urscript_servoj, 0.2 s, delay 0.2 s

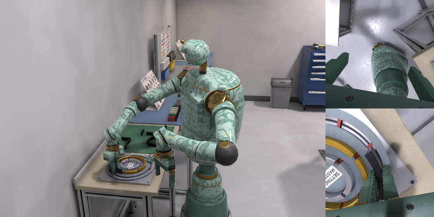R joints 72 5 -91 54 101 -90 -50, 528 -40 916, 0 0 -100, 79 61 0, 12. L joints 56 69 -65 129 108 -109 108, 337 297 1023, 0 0 -100, 27 -96 0, 110. Torso joints 436. Base. Camera 634 1437 1804, -24 -91 -35, -96 26 -3
servoj([1.2591, 0.0816, -1.5859, 0.9360, 1.7629, -1.5793, -0.8672]) # right
rq_move(227) # right
servoj([0.9718, 1.2008, -1.1405, 2.2484, 1.8889, -1.9039, 1.8850]) # left
rq_move(0) # left
set_torso([0.436])
set_base([0.000, 0.000, 0.0000])

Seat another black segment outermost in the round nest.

servoj([1.2267, 0.0697, -1.5868, 0.9008, 1.7193, -1.5308, -0.9081]) # right
rq_move(255) # right
servoj([0.9708, 1.2018, -1.1399, 2.2486, 1.8884, -1.9022, 1.8837]) # left
